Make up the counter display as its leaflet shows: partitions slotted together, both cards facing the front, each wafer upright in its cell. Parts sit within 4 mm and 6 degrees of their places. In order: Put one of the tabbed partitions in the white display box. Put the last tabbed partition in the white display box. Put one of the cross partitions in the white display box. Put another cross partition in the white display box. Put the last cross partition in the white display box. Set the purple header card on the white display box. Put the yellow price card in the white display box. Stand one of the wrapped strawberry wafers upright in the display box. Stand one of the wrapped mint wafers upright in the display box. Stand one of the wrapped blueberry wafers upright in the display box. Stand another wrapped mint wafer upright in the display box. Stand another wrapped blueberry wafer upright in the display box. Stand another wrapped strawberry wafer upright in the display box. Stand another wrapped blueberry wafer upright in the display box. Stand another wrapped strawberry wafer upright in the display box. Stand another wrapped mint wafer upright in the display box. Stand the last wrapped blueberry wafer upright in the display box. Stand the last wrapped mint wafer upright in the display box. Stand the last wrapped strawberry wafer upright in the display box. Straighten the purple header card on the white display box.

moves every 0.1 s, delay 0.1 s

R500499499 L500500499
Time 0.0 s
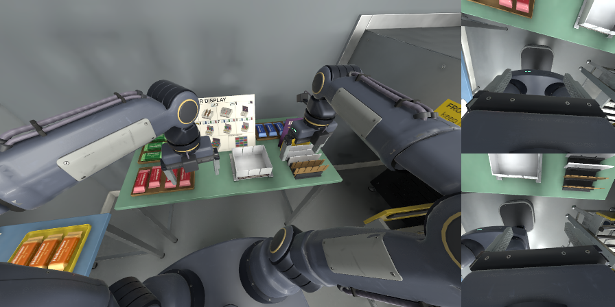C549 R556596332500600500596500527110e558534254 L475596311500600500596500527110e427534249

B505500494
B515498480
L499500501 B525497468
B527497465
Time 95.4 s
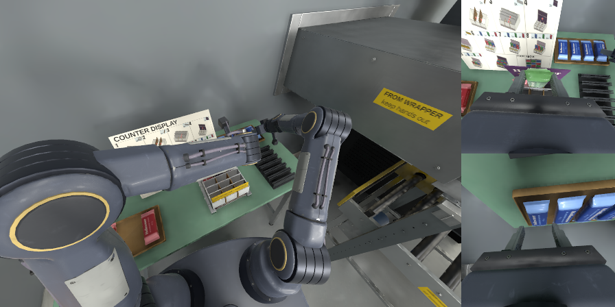C549 R540653431468571563411500454057e562566330 L488614351464571561589506545049e456538269

L497525503
L498523501
L499520500
L499520498
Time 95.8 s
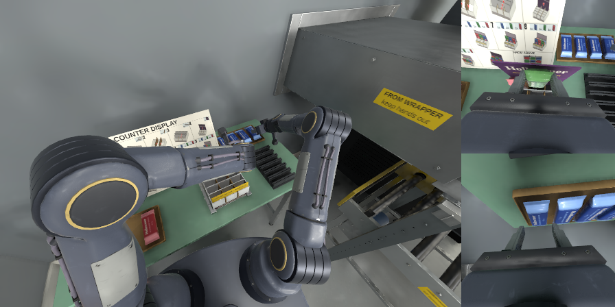C549 R539653431468571563411500454057e562566330 L487624354464571561589507545049e460541273

L499519498
L499519498500499499500
L498519498501498499500
L497519498501497498500
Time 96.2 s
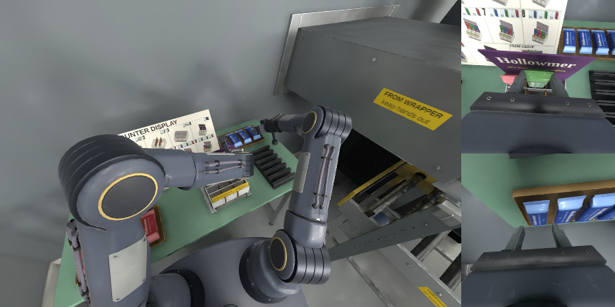C549 R539653431468571563411500454057e562566330 L487634353464571560589506546049e463543276

L498516498501497498500
L498513498501498498500
L499509498501499498500
L499504498501499499500
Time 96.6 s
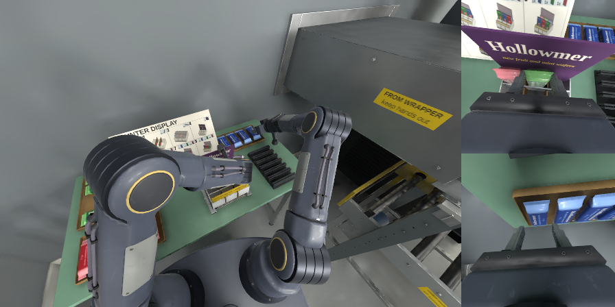C549 R539653431468571563411500454057e562566330 L486642353463571560587503550049e467546279

hold
hold
hold
R499506499
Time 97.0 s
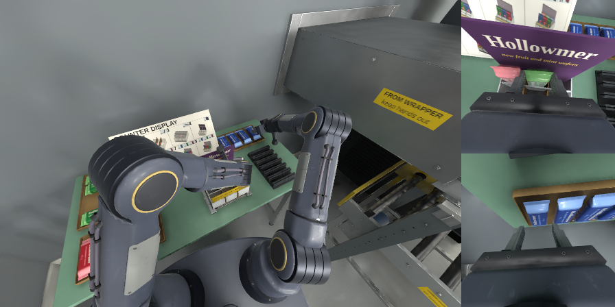C549 R539653431468571563411500454057e562566330 L486643353463571560586502550049e468546279

R499512499
R498516498
R498516498
R498513498
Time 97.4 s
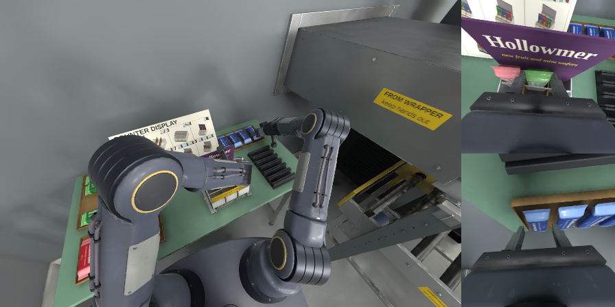C549 R539659430468571563411500454057e563568331 L486643353463571560586502550049e468546279

R499509498
R498505498
R498502498
R498504498
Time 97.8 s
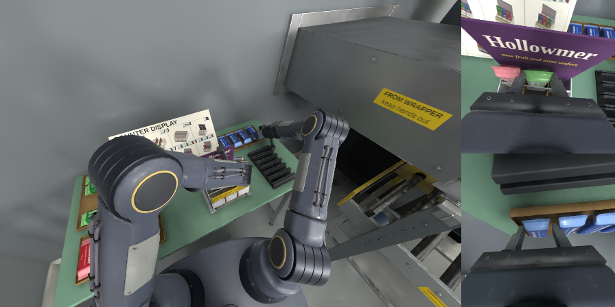C549 R539663430468571563411500454057e565571333 L486643353463571560586502550049e468546279

R499508498500500500485 L499500499500500500510
R500506499 L499500499500500500503
hold
hold
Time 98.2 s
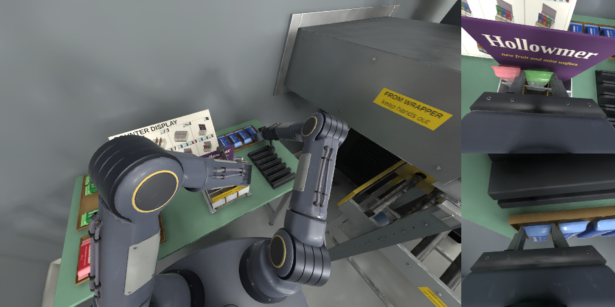C549 R538666430468571563411500454050e565573334 L486644353463571560586502550049e468546279

R499496499
R499483499e498491495 L500498499
R499470498501499499490 L500496499
R498473492502495496500 L500489498
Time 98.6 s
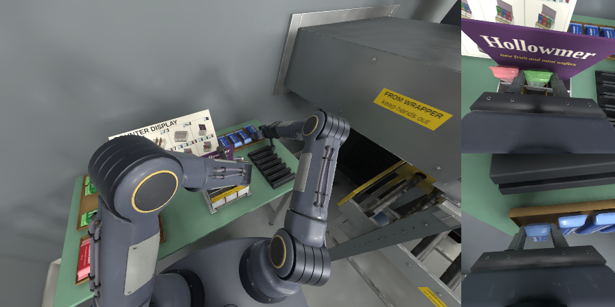C549 R538661430468571563411500454049e565572333 L486643353463571560586502550052e468546279

R498481486503489491500 L499482498
R497482478504482486500 L499479499
R497478471506476482500 L499477499
R496477467507473480500 L499477499
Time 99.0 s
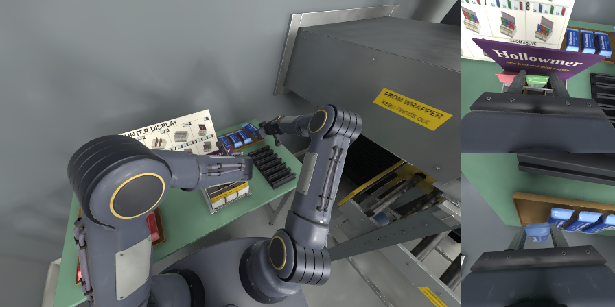C549 R538652423467573560424517437049e565563327 L486636353463571560586502550052e465544276

R497479467507471480500 L499479498499500500504
R496479467507470480500 L493486492496502500500
R497479467508470481500 L486493484491505499500
R496479466509470482500 L473497474484508498500
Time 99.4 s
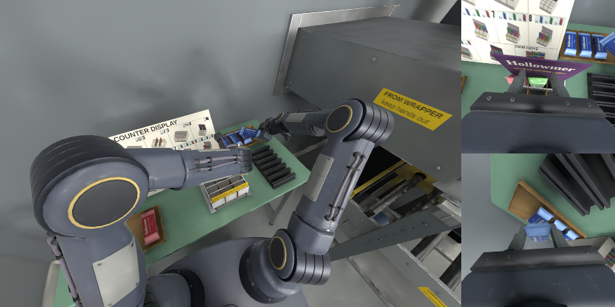C549 R536643409465577553467543416049e567553316 L484628351465574558588504548052e459541273

R496480466509470483500 L462499467479511497500
R495479466509469483500 L453500466477514496500
R496480466509468483500 L448501468478515495500
R495481467510468484500 L445502472479516494500
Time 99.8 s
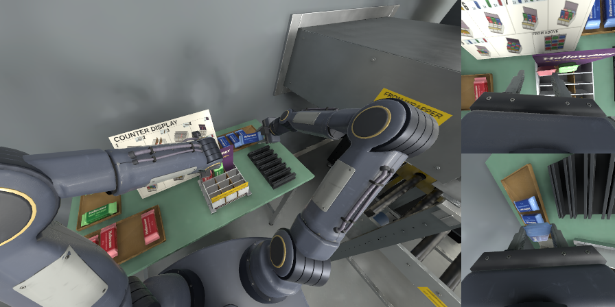C549 R535634394462580547520557420049e571546303 L467628338477590538595512529056e439537266

R494481467511469484500 L444502476481516494500
R493480467513469484500 L442502480483516494500
R490481467513470485500 L441502485485516494500
R487482468514471485500 L441502491487515495500
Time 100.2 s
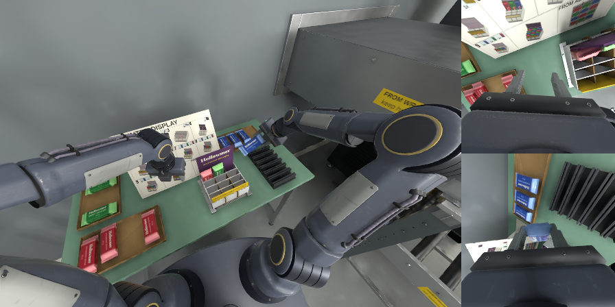C549 R532626380461581544566558452049e572541290 L443629329493599516600507503056e421537255

R482482469516471484500 L439503494488515496500
R476481471518473484500 L440504497490515496500
R470481471519474484500 L440504501492515497500
R465480473520476483500 L441505505493515498500
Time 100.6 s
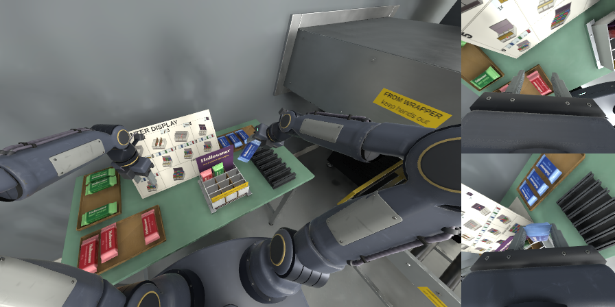C549 R524618367461579547590544500049e570537275 L416631327502600499598498480056e414539255

R461479474521477483500 L440507509494516498500
R464482478519481485500 L441508513495516499500
R471486483515486488500 L443509515496515501500
R480490489510491492500 L445511519496516502500
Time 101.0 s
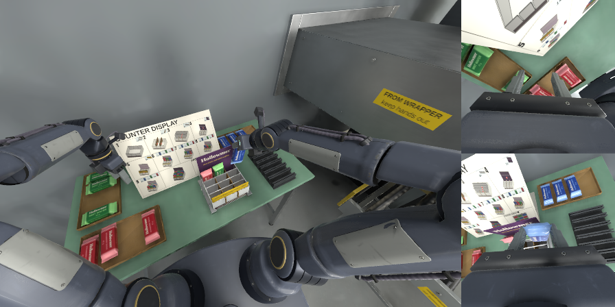C549 R508610357464573558591515538049e570536264 L390634332504599489590492458056e407546266

R489494493505495496500 L444514523497517503500
R496497497502498499500 L447516526498518505500
L449517528498520507500
L453521531498521508500
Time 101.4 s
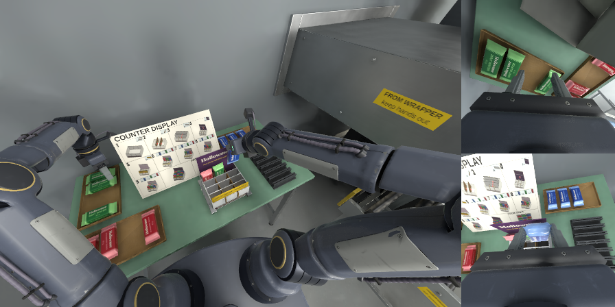C549 R503608355464571561589507545049e569536262 L369639341497599485579493439056e399559280

R501499499500500500500 L458524534498522509500
L466524532498521510500
L475521528499519510500
L486514520499514507500
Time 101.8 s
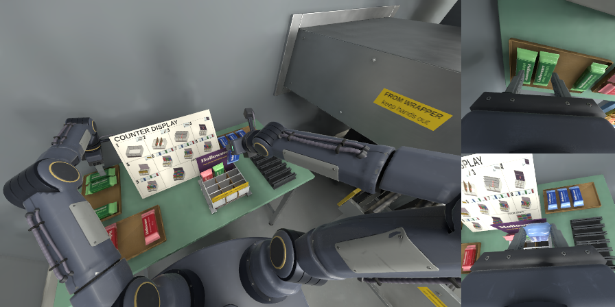C549 R503608355464571561589507545049e569536262 L349651356479597484554498416056e396578295

L494508511500508505500
L498503506500505503500
hold
hold
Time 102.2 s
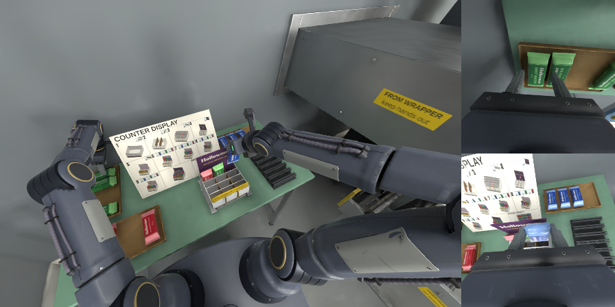C549 R503608355464571561589507545049e569536262 L346654361472595486544500410056e397585299

hold
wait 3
R502500500 L502499499
L503499500
L502499500
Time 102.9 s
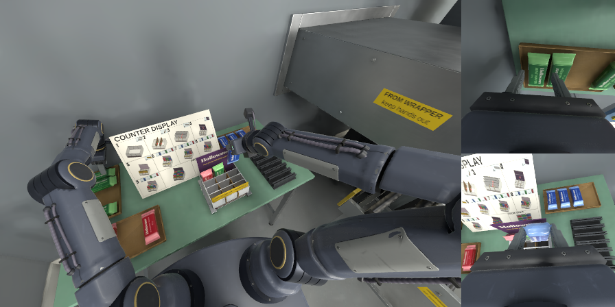C549 R504608355464571561589507545049e569536262 L346654361472595486543500410056e397585299

hold
hold
R498507504
R496516509
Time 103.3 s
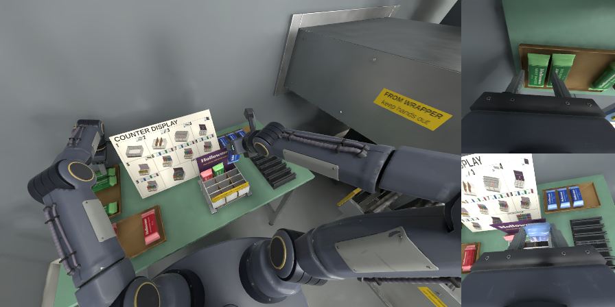C549 R503608355464570561589507545049e569536262 L346654361472595486543500410056e397585300

R496522510
R496524508
R498525505
R498526502
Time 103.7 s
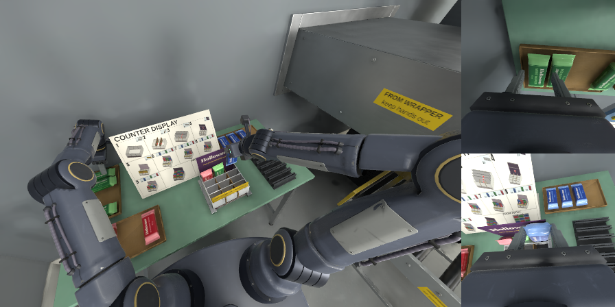C549 R501619360464571561589507545049e570537274 L346654361472595486543500410056e397585299

R499522500
R500519499
R501518499
R500520499500499499500e504509524
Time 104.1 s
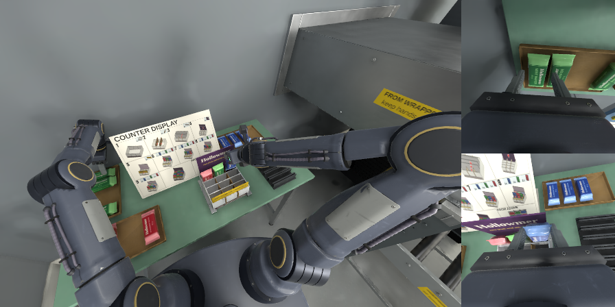C549 R501628360464571561589507545049e571539285 L346654361472595486543500410056e397585299

R500520499501498499500e505510525
R500519499501498499500
R499517498502498498500
R499516498502497498500
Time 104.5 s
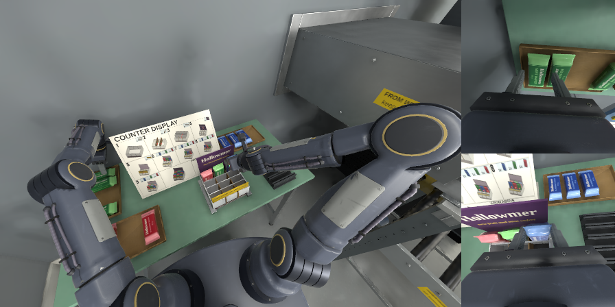C549 R500637360463571560588505547049e572543295 L346654361472595486543500410056e397585299

R499513499501497498500
R500509499
R500504499
hold
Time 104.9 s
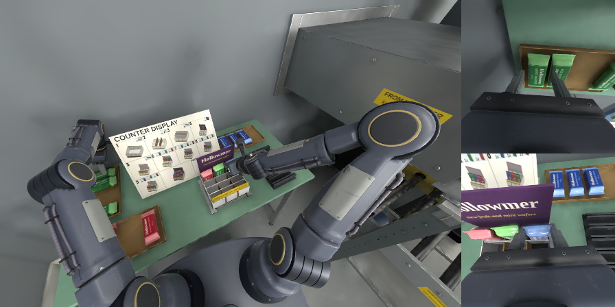C549 R500643360463571560586502550049e573547302 L346654361472595486543500410056e397585299

hold
L500505500501499500497
L499511501
L498513501
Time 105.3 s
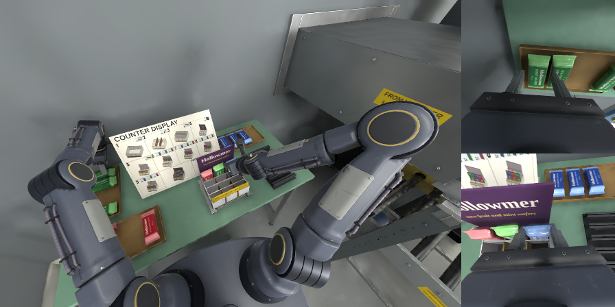C549 R500643360463571560586502550049e573547303 L346656361472595487544500410056e397585299

R501500499 L499512501
L500511500
L501509499
L502505496
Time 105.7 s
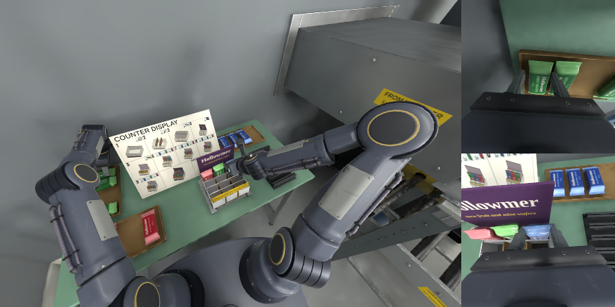C549 R500643360463571560586502550049e574547303 L346661362472595487544500410053e396589301

L503501494
hold
hold
R500499499 L500500500
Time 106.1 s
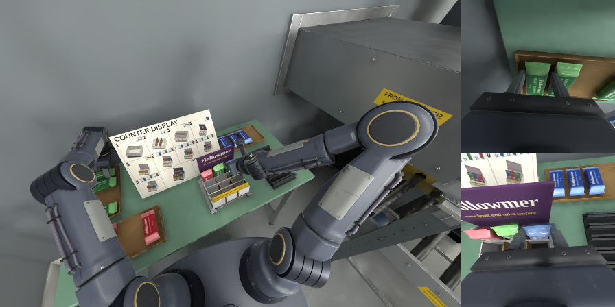C549 R500643360463571560586502550049e574547303 L346663360472595487544501410053e396587300

L500502501
L500505501
L500508500
L500508499
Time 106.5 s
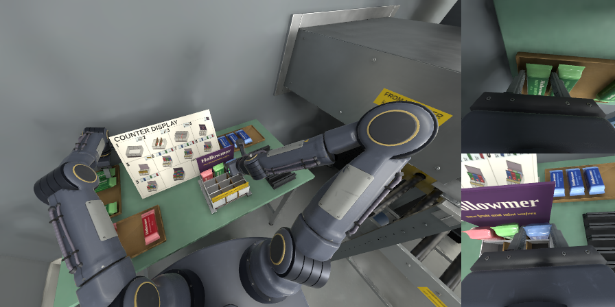C549 R500643360463571560586502550049e574547303 L346664361472595487544500410053e396589300

R501499499500499500510 L500506499500500500489
R501499499500500500503
L501500499
R500500499
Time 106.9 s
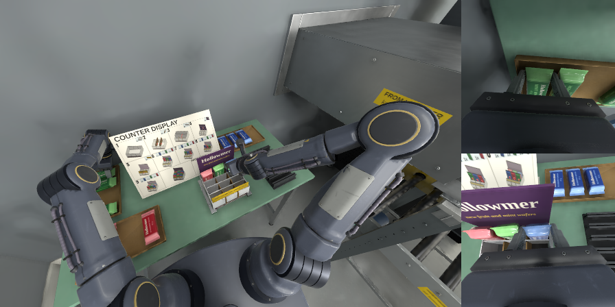C549 R500643360463571560586502550058e574547302 L346667361472595487544500410053e396590301

hold
hold
hold
hold
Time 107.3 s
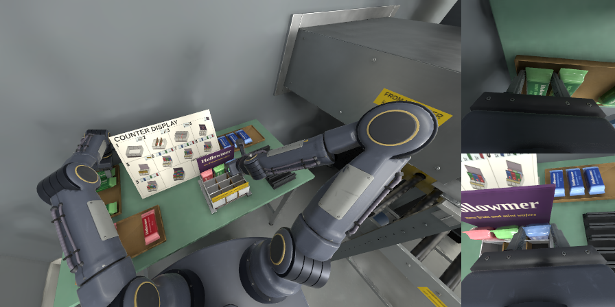C549 R500643360463571560586502550052e573547303 L346667361472595487544500410053e396590301

hold
hold
L501497499
R501499499 L501484499500500500490
R501497499 L501470498500499500500
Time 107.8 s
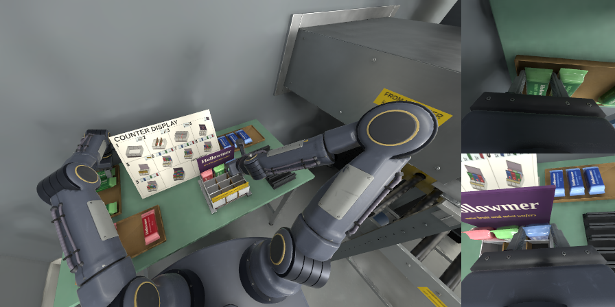C549 R500643360463571560586502550052e574547303 L346667361472595487544500410049e396590301

R501490499 L504467493501495500500
R501482499 L507471486502491499500
R501478499 L514467478504484499500
R501477499 L522462473506478499500
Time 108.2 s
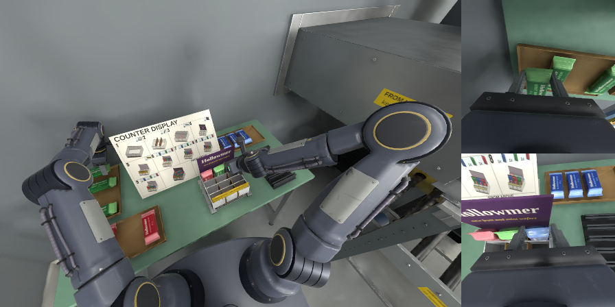C549 R500639360463571560586502550052e572544297 L347654358474596486551502414049e397581297

R501477499 L530459472508475499500e507453466
R502478499501500499500 L535462473508475499500
R508477498501501497500 L541465475509475500500
R517475498502502496500 L547468478510475501500
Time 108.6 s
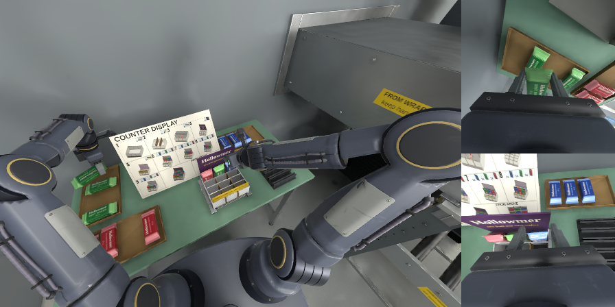C549 R500629360464571561586501550052e571539287 L359638347479597489578510438049e400561283

R523471503502503495500 L551471481512476501500
R523467512502502495500 L553475485513478501500
R514468525500500499500 L554479488514480501500
R505471535498498503500 L557482491515481502500
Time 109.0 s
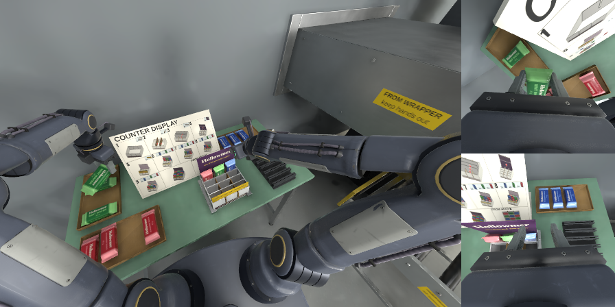C549 R508617362471571564588494547052e570537273 L380625339479598500594520471049e409545266

R500481531498497505500 L556485494516483502500
R498488522499497505500 L557486496517485502500
R499494509499498503500 L557488496518487502500
R500497502 L558490498519488502500
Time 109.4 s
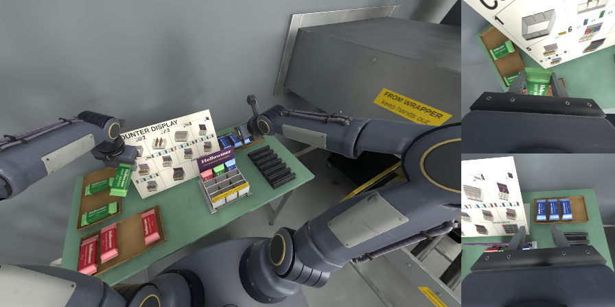C549 R509608374465571561587500550052e571538279 L402619336475596515597526499049e417537251

L557491499520489502500
L556492501521490502500
L555493502522492502500
L557493502523493502500
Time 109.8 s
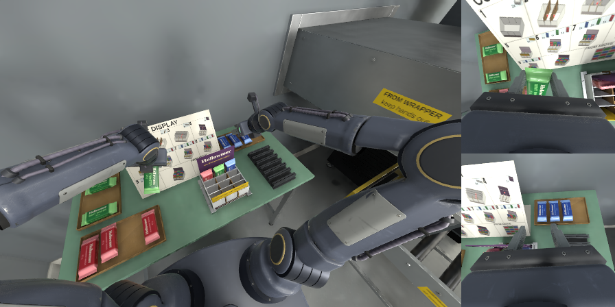C549 R509607376463571560586502551052e571538280 L430615336466585540593525526049e421535246

L557492501524494502500
L557492502525495502500
L556491502527497502500
L555491501527499503500
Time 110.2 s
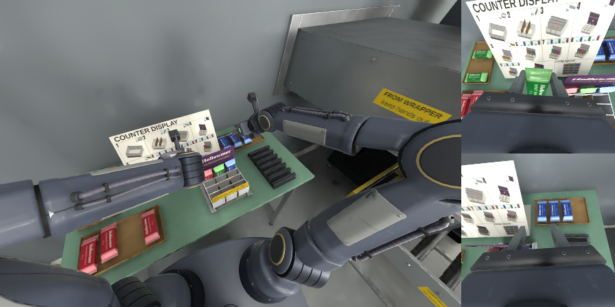C549 R509607376463571560586502551052e571538280 L455612337458564564589516542049e430534253

L546491500524500502500
L534492499519500501500
L521495499512500501500
L510497499506501501500
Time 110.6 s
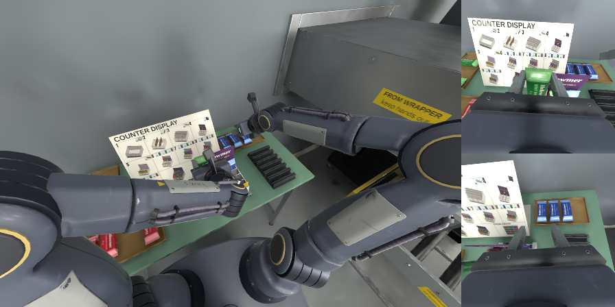C549 R509607376463571560586502551052e571538280 L475608337456536582589503546049e449535262

L503499498
L500499498501500500500
hold
hold
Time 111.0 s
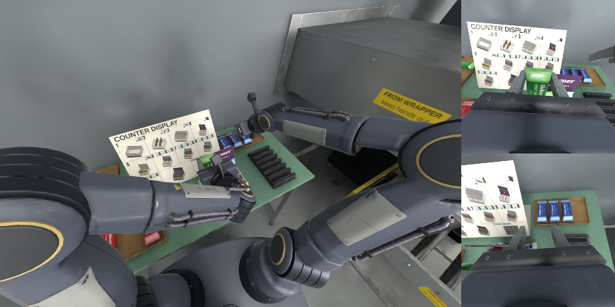C549 R509607376463571560586502551052e571538280 L479607337456531584589501546049e452536263

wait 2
R499499498
R498499498 L498500498
hold
R499499498
hold
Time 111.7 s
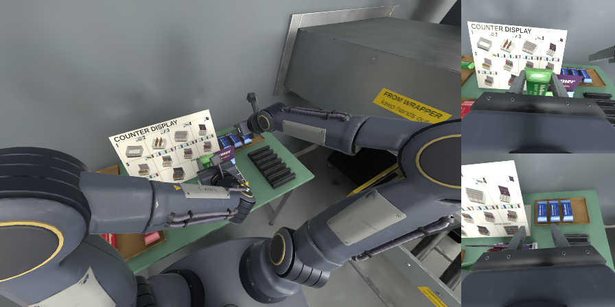C549 R509607376463571560586502551052e571538280 L478608337456531584589501546049e452536263

hold
L499508501
L498518503500500501500
L497525503
L498526503
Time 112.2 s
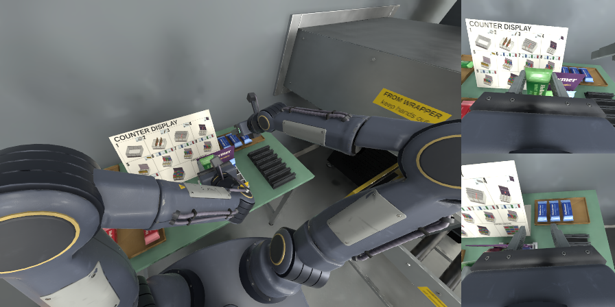C549 R509607376463571560586502551052e571538280 L478612338456531584589502546049e455537266

L498526502
L497525502
L498521500
L499519499
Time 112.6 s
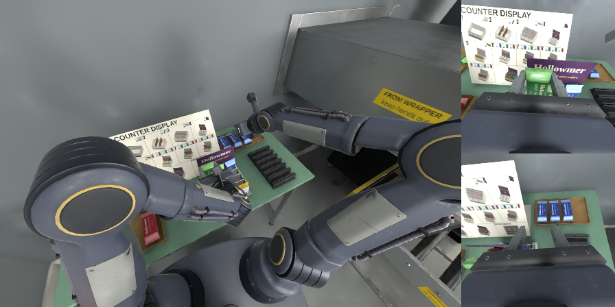C549 R508607376463571560586502551052e571538280 L477623340456531584589502546049e461541273

L500518499
L500519499
L499519498500499500500
L499518498500498500500
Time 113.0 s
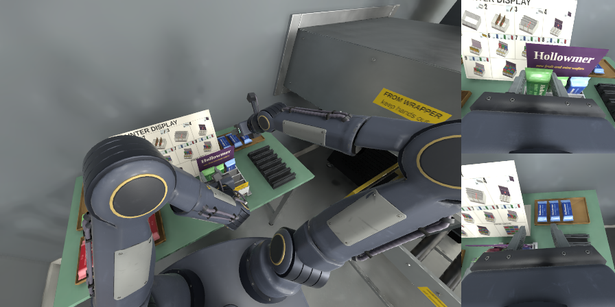C549 R509607376463571560586502551052e571538279 L477632340456531584589502546049e467545278

L499517499500497500500
L499516499500497500500
L500512499500498500500
L499509498500498500500
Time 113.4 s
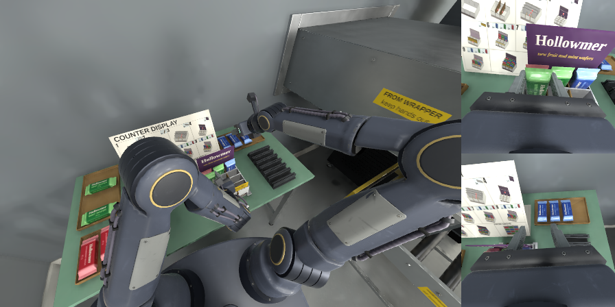C549 R508607376463571560586502551052e571538279 L477640340453531583587502549049e473551283

L499505498
hold
hold
L500500499500500500510
L500500499500500500503
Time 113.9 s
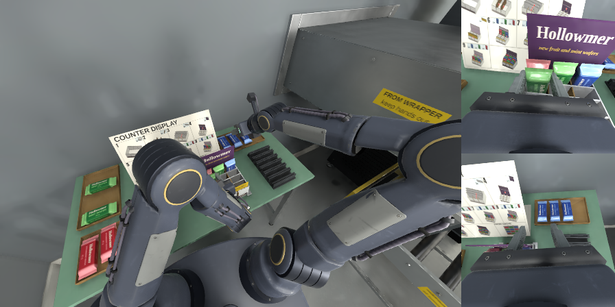C549 R508607376463571560586502551052e571538280 L477643340451530582586502551049e475553285

L500499499
hold
L499493499
L499485499
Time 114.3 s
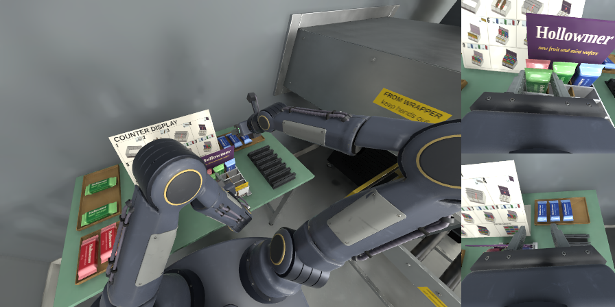C549 R508607376463571560586502551052e571538280 L477642340451530582586503551052e475553285

L499480499
L499478499
L500478499
L500477499
